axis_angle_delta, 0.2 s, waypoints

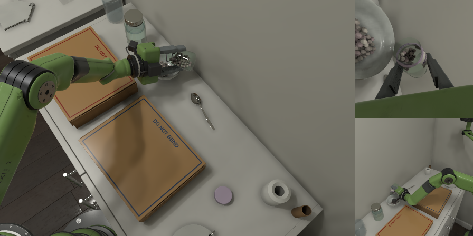R 597 -318 96, 52 -82 -26, 42 -2 91, 54. Camera 90 -343 758, 42 2 -91, 13 -99 4

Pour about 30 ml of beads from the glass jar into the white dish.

position: -0.3 -0.4 -0.5; rotation: 0.94 -0.34 -0.11 6.6; gripper: 4.4
